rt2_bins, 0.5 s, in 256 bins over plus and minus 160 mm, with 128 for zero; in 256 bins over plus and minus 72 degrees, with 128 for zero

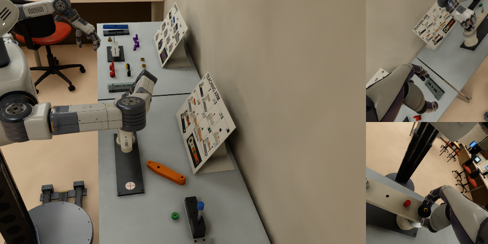R 458 -9 150, 1 -1 -100, -92 38 -1, 29, tips 14 25 124, 24 69 125, 7 68 125, -10 40 61, -21 40 55. L 421 410 305, 0 0 -100, -82 58 0, 65, tips 15 -7 125, 24 -87 126, 7 -87 126, -10 -41 66, -22 -39 60. Base. Camera 146 -1116 1119, 37 66 -65, 90 -44 6

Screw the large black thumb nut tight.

0 129 128 128 128 128 30 220 128 131 127 128 126 128 127 127 127 128 129 126 128 130 125 128 128 128 128 128 128 84 128 128 128 128 128 128 128 128 128 128 128 128 128 128 128 128 128 128
